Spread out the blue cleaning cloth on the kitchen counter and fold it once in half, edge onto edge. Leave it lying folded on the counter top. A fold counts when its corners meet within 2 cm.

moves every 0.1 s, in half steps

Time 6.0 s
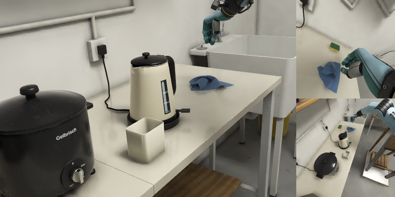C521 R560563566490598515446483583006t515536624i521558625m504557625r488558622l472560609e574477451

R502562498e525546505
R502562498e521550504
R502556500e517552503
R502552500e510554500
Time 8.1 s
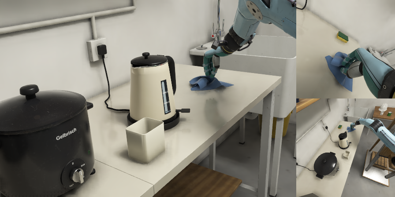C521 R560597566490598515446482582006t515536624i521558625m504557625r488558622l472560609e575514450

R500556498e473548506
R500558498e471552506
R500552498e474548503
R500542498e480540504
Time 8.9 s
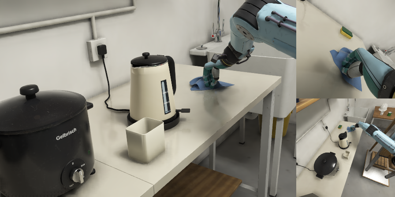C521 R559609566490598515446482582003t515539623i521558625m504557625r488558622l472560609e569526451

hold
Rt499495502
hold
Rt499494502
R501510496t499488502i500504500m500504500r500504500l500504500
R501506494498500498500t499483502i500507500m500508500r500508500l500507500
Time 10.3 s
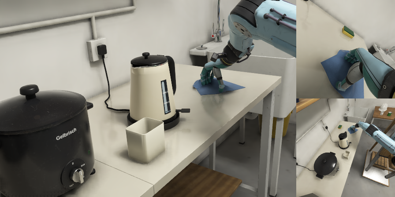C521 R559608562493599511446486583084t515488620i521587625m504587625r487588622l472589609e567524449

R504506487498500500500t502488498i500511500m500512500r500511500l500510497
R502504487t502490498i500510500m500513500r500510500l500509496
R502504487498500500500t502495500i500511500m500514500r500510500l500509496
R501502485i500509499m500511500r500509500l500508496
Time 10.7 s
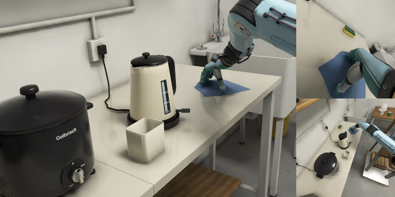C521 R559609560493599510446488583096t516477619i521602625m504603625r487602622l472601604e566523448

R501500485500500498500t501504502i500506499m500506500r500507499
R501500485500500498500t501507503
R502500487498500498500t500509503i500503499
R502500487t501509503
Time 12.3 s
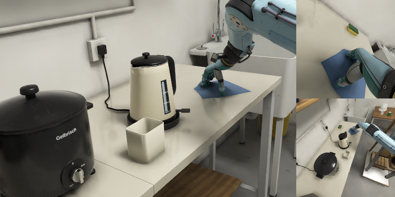C521 R560609553497600505446494584096t517493624i521606624m504606625r487607621l472604602e563519445

R501504485
R501504485t501499499
R500504488498500500500t501498499
R500504492
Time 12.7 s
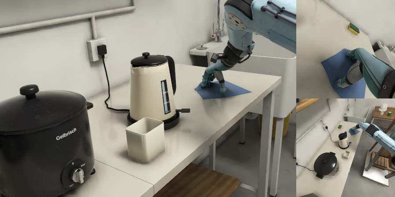C521 R560609551498600503446496584096t517492623i521606624m504606625r487607621l472604602e562518444

hold
hold
Rt501500500
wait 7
Rt500501500i500499500
hold
hold
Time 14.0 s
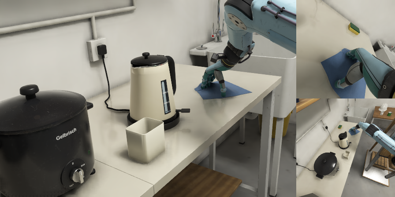C521 R560609550498600503446496584096t518491623i521605624m504606625r487607621l472604602e562518444

Ri500501500
hold
hold
Rt500502500
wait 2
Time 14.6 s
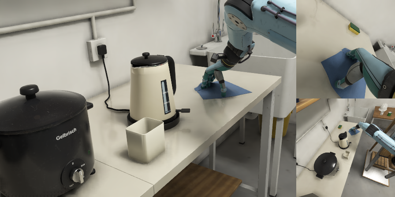C521 R560609550498600503446496584096t518492622i521606624m504606625r487607621l472604602e562518444

Rt499501501
hold
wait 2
Rt499501500
Rt499500499
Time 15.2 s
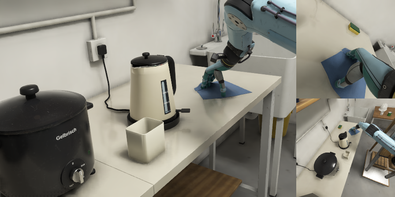C521 R560609550498600503446497584096t517492623i521606624m504606625r487607621l472604602e562518444

hold
hold
Rt498502501
hold
hold
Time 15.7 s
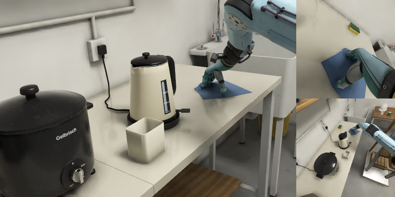C521 R560609550498600503446496584096t517491623i521606624m504606625r487607621l472604602e562518444

R497496505498498498500t498511503i500497501m500497500r500496500l500498501
R496492511493496495500t498513502i500494501m500493500r500492500l500495503
R495490515490494492500t499515501i500491501m500490500r500490500l500493504
R496490513488494492500t500510500i500490500m500489500r500489500l500493503
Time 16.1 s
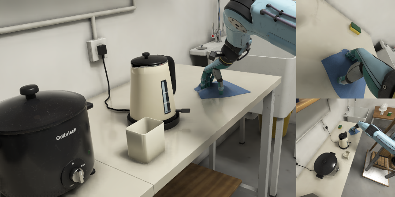C521 R559609552501600499444501583078t515505625i521598625m504598625r487598621l472598606e562520445

R498492511491496494500t500508499i500490500m500489500r500489500l500493503
R500494508495496497500t500508500i500489500m500489500r500489500l500492503
R500498508498496498500t500509500i500489500m500489500r500489500l500492502
R500498508500496500500t500510500i500489500m500489500r500489500l500490501
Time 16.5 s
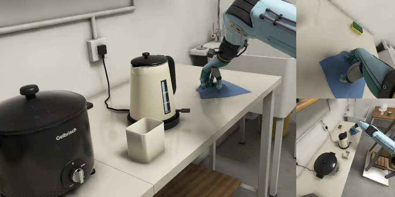C521 R559608553503600496442505581055t515515625i521585625m504584625r487584621l472588609e563522446

R498498509500496500500t500509500i500489500m500489500r500489500l500490500
R497498507500494500500t500508500i500489500m500489500r500489500l500490500
R497498507t500509500i500488500m500489500r500489500l500490500
R498498509500494500500t500509500i500488500m500489500r500489500l500490500
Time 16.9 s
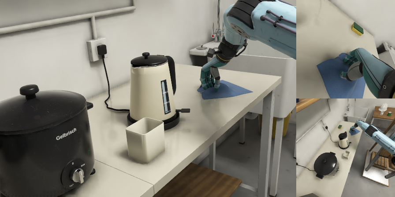C521 R558608555503600496440506580030t515525625i521571625m504571625r487570621l472575609e564524448

R496498509t500510500i500488500m500489500r500489500l500489500
R496498509500496500500t500509500i500489500m500489500r500489500l500489500
R496498509500496500500t501507498i500496499m500498499r500495500
R496498509500494500500t502522492i500488496m500494498r500495500l500492500
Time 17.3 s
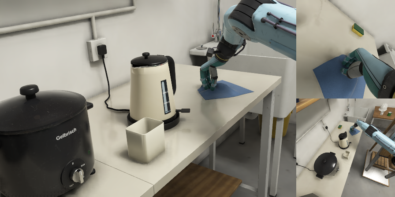C521 R557608556504600496438506578009t515536624i521559625m504561625r487559621l472563609e566526449

R496500509t500501500i500498500m500497500r500499500l500499500
R495500507500494502500t500505498i500496499m500497499r500496500l501497500
R495500507503496504500t502513494i499491497m500495498r500496500l501496500
R497500507505496505500t503523489i499486495m500493497r500496500l500494500
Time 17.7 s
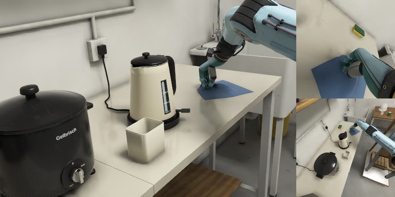C521 R556608558503600496436505576000t516546620i521555624m504555623r487555622l473558609e567527450

R497500507507496507500t502517492i499490496m500495498l500496500
R497500507507494507500t502511495i499491496m500498499r500498500
R497498507507494507500t502506498i500492497m500499500r500498500l500499500
R495500507507494507500t501502500i500494498m500501501l500499500
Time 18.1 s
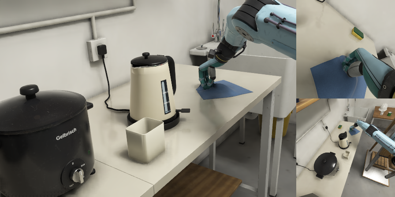C521 R555608559499600500433499575000t515547621i521555624m504554623r487552622l472555609e568527451

R495500505507496507500t501499501i500496499
R497500507507496507500t501498501i500497499m500501501l500499500
R497498505507496507500t501497501i500498500m500501501
R499500504508496509500t500496501i500499500m500502501e502504502
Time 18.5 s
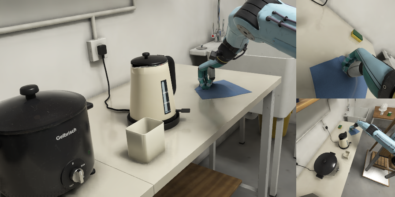C521 R554609560496600504432494573000t515543622i521555625m504555624r487552621l472554609e570526451

R500502500510496510500t500496501r500499500
R502506500510498510500t500497501
Rt500498501i500501500e498500498
R504502499505500505500t500498501
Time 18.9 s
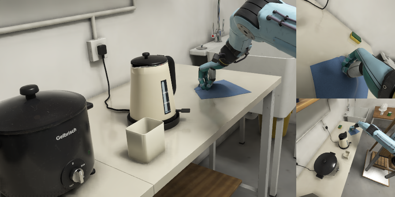C521 R554609561491599509431487572000t515541623i521555625m504556625r487551621l472554609e570526451

R502502498
hold
hold
Rt500497501
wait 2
R500502498500500498500t500493502i500505502m500505502r500505502l499504501
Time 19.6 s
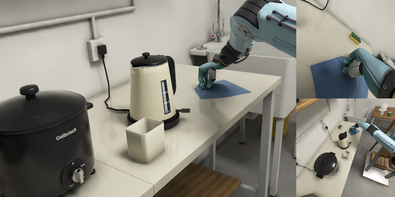C521 R554609561490599510431486571000t515541623i521555625m504556625r487551622l472554609e569526451

R499502496t499474504i500523504m500523504r499522505l496518503
R497502495498500498500t500457502i500541502m500537503r498545502l497537499
R499504494498500498500t500451499i500540498m500538500r500547499l500539495
R499508494t502452495i500533494m500527498r502535496l502527493
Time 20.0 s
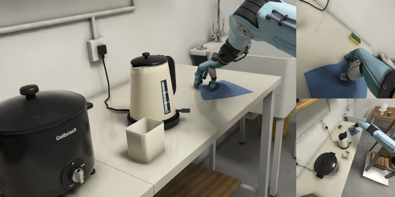C521 R553608560491599509431487571076t513505626i521597627m504595628r486597625l469592608e569525451

R498512492498500498500t503461490i500515496m500521495r502516496l502516494
R498512492498500498500t503473490i500505498m500509497l502508496
Ri500499500m500504499l502506497
R497502495t501495498m500499501
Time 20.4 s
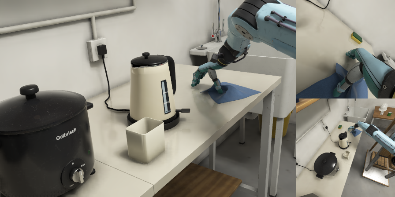C521 R553609559492599508431489572096t516472616i521606624m504607625r488607622l472604603e568526451

R497498495498500498500t501502501
Rt500506503
R497500495t500507503
R497498496t499508504
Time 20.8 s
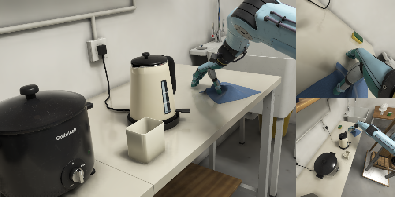C521 R552609559493600507431491572096t516478619i521606624m504607626r488607622l472604602e568526450

R497498495500500498500t499509504
R497500496t500510504
R497500496498500498500t500510504
R497500496t500510503
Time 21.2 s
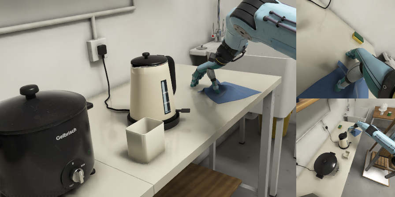C521 R552609558495600506431492572096t515484622i521606624m504607626r488607622l472604602e567526450

R497502495t500509503
R497502495500500500500
R497500496t501507502
R497502496500500498500t502506502
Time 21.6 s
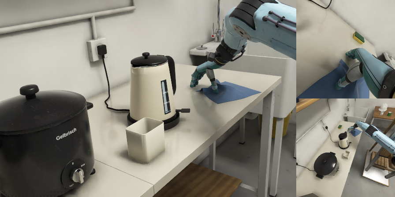C521 R551609557496600505431494572096t514489623i521606624m504607626r488607622l472604602e566525449

R497502496
R497502495498500498500
R495502495t503503501
R495502495t503502500
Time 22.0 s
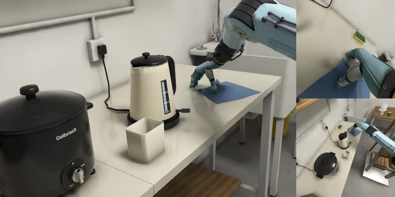C521 R551609557497600503431496572096t514491624i521606624m504607626r488607622l472604602e566526449

R495504495500500500500t503500500
R497504495
R497504495500500500500t502499500
R497504495498500500500
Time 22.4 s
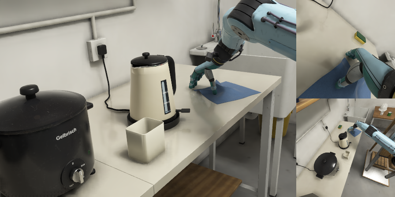C521 R550609556498600503430496572096t515490623i521606624m504607626r488607622l472604602e565526449

R497504495498500498500
hold
R497504496t503501500
R499502496
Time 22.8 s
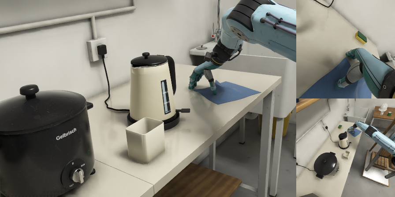C521 R549610555499600502430498572096t516489623i521606624m504607626r488607622l472604602e564526448

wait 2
Rt501502500
hold
Rt501503501
hold
Rt501503500
Rt500503500
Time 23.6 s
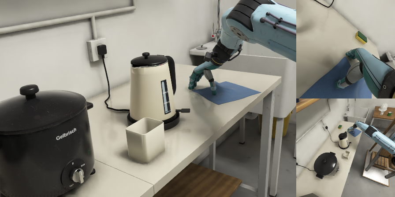C521 R549610555499600501430498572096t517490623i521606624m504607626r488607622l472604602e564526448

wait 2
Rt500503501
hold
R500500498t499503501
R493500487500498502500
R482500473502496502500t499502500
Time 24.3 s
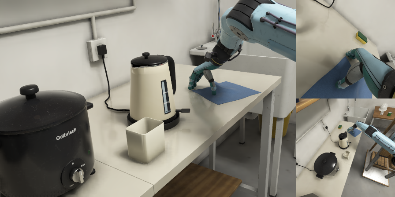C521 R549610554499600501430498571096t515491623i521606624m504607626r488607622l472604602e564526448

R476500462503494504500e475478476
R471500455505492505500
R474498452505492505500
R478500451503492505500t502500500
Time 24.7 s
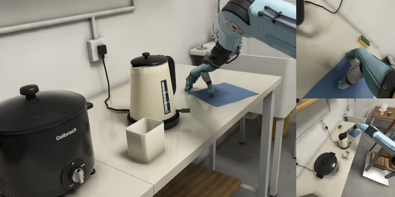C521 R544609548497600503427495568096t514492622i521606624m504607626r488607622l472604602e560521444

R484500450503492504500
R490500449500492502500t503500500
R494500448
R498500449500494502500t503500501
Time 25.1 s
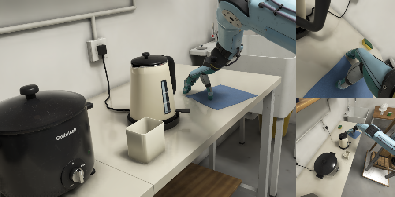C521 R542609540496600504425494565096t515492622i521606624m504607626r488607622l472604602e558516440

R502500451500494500500
R505500452500494500500
R505502462t502500500
R504502477500498502500t502501500
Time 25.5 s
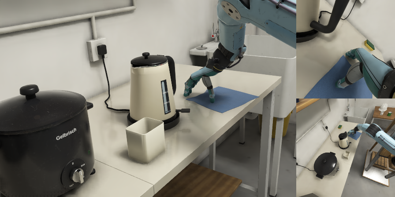C521 R543609533496600503423495563096t516492623i521606624m504607626r488607622l472604602e556511436

R502502489t502500500
hold
hold
Rt501501500
hold
hold
Rt501500500
hold
Rt500501500
Rt500501500
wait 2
R504490499
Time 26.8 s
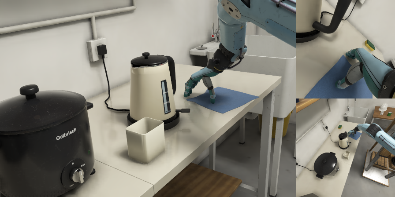C521 R543609532495600503423494563096t516492622i521606624m504607626r488607622l472604602e556510436

R512482498500502500500e496492493
R529480494500510500500
R549486488500516498500t499497501
R562492485497520496500t499496501
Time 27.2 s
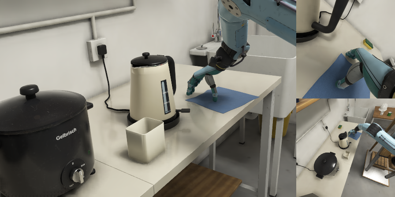C521 R546607531496600503425495566096t516491623i521606624m504607626r488607622l472604602e556508434

R566498485497522496500t499496500
R558504486497520496500
R547510491497516496500
R529514494
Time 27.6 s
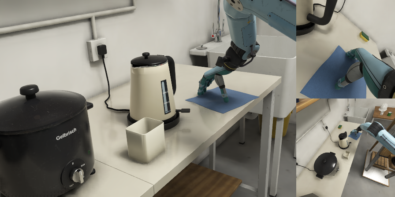C521 R556608529498600502433497574096t515487623i521606624m504607626r488607622l472604602e557505433

R516516497
R508512498
R504506497
R504504487500492500500
